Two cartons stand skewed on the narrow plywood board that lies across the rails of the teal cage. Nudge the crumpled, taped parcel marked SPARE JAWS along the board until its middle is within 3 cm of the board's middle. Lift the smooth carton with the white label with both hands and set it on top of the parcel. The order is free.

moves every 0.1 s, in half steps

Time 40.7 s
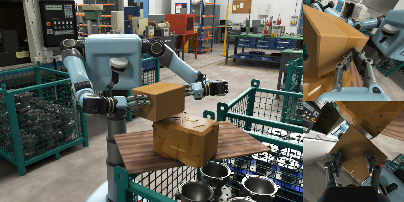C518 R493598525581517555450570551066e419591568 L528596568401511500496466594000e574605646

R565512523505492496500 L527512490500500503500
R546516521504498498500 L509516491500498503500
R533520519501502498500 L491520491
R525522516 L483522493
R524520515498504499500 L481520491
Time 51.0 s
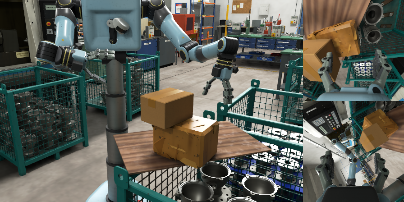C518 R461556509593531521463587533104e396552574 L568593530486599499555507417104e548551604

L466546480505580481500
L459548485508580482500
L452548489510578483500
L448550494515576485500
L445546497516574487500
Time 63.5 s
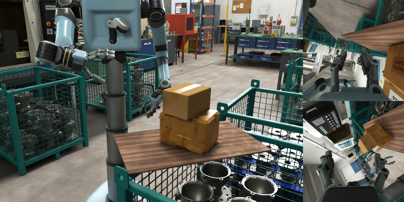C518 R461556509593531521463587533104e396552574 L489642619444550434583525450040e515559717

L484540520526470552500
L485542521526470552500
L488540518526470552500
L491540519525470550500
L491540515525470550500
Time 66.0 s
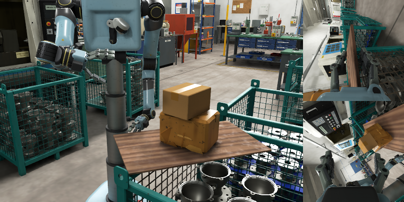C518 R461556509593531521463587533104e396552574 L470664599455519413509598517040e496580682

L450502478500508500500
L455500480500508500500
L459502485502506499500
L467500488500506500500
L480500493500504500500
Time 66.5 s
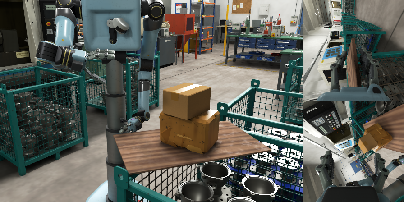C518 R461556509593531521463587533104e396552574 L457665594449519416510598516040e491581676

hold
hold
L500498500500500500460
hold
L500500500
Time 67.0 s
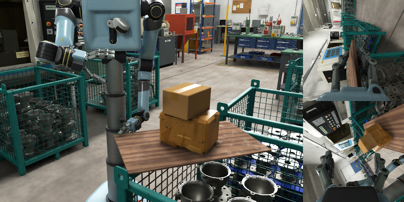C518 R461556509593531521463587533104e396552574 L457665593449519416510598516020e491581675

hold
hold
hold
hold
hold
L517500504
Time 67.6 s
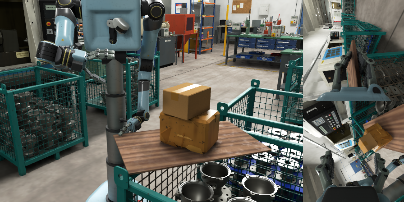C518 R461556509593531521463587533104e396552574 L457664593449519416510598516010e491581675

L532500509500498500500
L551500514500496500500
L565500516502494499500
R505498502 L572500516502492499500
L572500516
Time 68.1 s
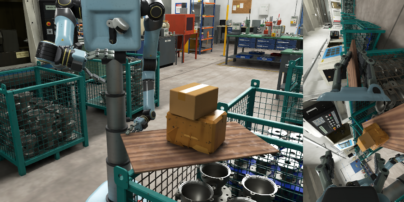C518 R460556509593531521464587533104e396552574 L467665596449519416511598516010e496581678

L571500514500490500500
R502500499 L571500514
R504500500 L573500513502490499500
L573500513
L573500513502490499500
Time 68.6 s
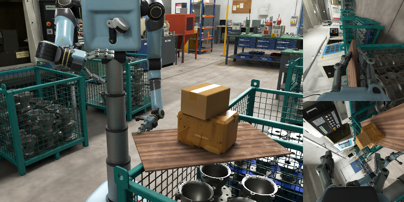C518 R460556509593531521464587533104e396552574 L483665600452520414510598517010e504581682

L573500513
L570500512500490500500
L567500509
L558500509502492499500
L550500505502492499500
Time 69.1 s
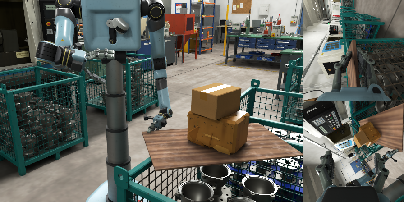C518 R460556509593531521464587533104e396552574 L497665603455520413510598518010e512580683

L534500503
hold
L511500500
hold
L513500501
L526500505500494500500
L542500508
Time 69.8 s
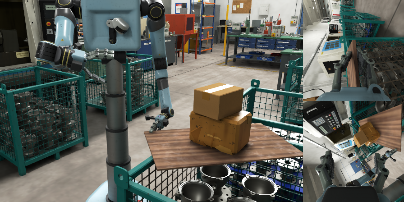C518 R460556509593531521464587533104e396552574 L499665604456520413509598518010e514580683

L559500512502492499500
L566500514
L569500515502490499500
L573502513
L574502511502490499500
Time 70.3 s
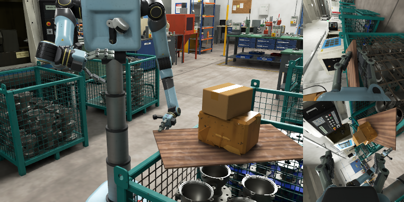C518 R460556509593531521464587533104e397552574 L511665607458520412509598518010e521579683

L576502510
L575502508502490499500
L574502506
L569502504502490499500
L562502503
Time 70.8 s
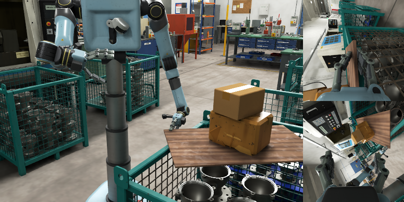C518 R460556509593531521464587533104e396552574 L528665610460520410509598519010e529578678

L552502500
L543502499502492499500
L530502499
hold
L514502498
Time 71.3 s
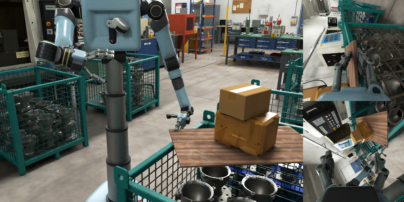C518 R460556509593531521464587533104e396552574 L534665610462521410508598519010e531578675

hold
L514502498500494500514
L507502501500494500510
L497502503502496499529
hold
L494498502
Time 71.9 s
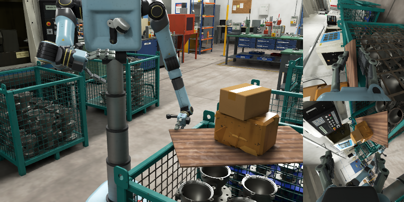C518 R461556509593531521463587533104e397552574 L535665611464522409508598520035e531578676

R498500501
L500500504
L500500522500502500500
L498498542500504500500
L495494556500504500500
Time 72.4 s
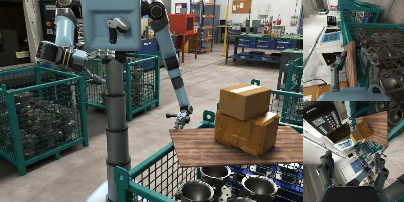C518 R461556509593531521463587533104e397552574 L534665615463522410508598520040e531578678

R498498501 L492488560500506500500
R498498501 L488468550502508499500
L484446535504510498540
L478424524506514498540
L474410515507514497540
